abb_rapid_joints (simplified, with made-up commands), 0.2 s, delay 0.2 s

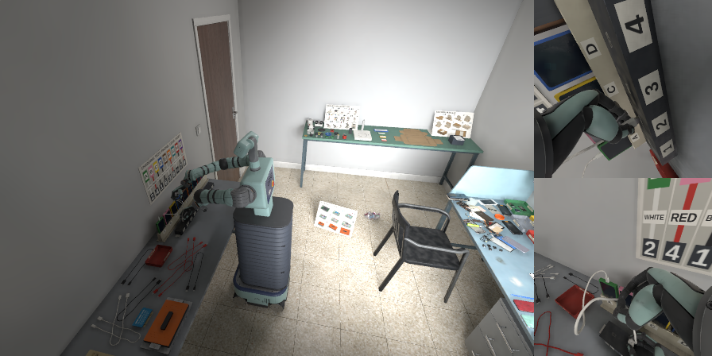R joints 75 22 -56 78 77 -55 88, 555 132 1025, -21 69 -69, 98 19 -11, 0, tips 14 34 90, 16 45 91, 5 38 54. L joints 86 7 -117 63 76 -109 97, 557 109 839, 15 88 -45, -98 19 4, 2, tips 12 -31 104, 17 -46 105, 4 -45 105. Torso joints 276. Base. Camera -353 1381 2147, 18 -81 -55, -98 -21 -1
T_ROB_R: MoveAbsJ [74.5,22.4,-56.4,77.8,76.9,-55.3,88.1], v10, fine, tool0;
T_ROB_R: g_MoveTo 0.0;
T_ROB_R: Set_thumb [14.3,34.4,90.4];
T_ROB_R: Set_index [16.0,45.4,91.4];
T_ROB_R: Set_middle [5.5,37.8,53.9];
T_ROB_L: MoveAbsJ [86.1,7.2,-117.4,62.6,75.7,-108.5,97.1], v10, fine, tool0;
T_ROB_L: g_MoveTo 1.6;
T_ROB_L: Set_thumb [12.5,-31.1,103.7];
T_ROB_L: Set_index [17.1,-45.6,105.1];
T_ROB_L: Set_middle [3.5,-45.0,105.4];
Set_torso [275.5];
Set_base [0.0,0.0,0.0];

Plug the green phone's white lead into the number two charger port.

T_ROB_R: MoveAbsJ [74.6,22.3,-56.4,77.7,77.0,-55.4,88.1], v10, fine, tool0;
T_ROB_R: Set_thumb [14.9,38.6,88.8];
T_ROB_R: Set_index [16.6,42.0,89.6];
T_ROB_R: Set_middle [5.5,37.9,53.8];
T_ROB_L: MoveAbsJ [86.2,7.6,-117.3,63.3,75.8,-108.4,97.3], v20, fine, tool0;
T_ROB_L: g_MoveTo 0.0;
T_ROB_L: Set_thumb [16.5,-59.8,88.8];
T_ROB_L: Set_index [16.2,-25.4,94.5];
T_ROB_L: Set_middle [4.2,-34.6,99.8];
